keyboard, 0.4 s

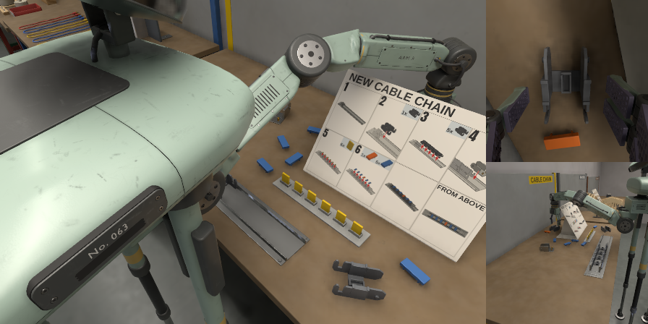R 483 574 710, 0 100 0, -91 0 -42, 80. Base. Camera 643, -2 67 74, 100 4 0

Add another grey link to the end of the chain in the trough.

> a1 f2 w1
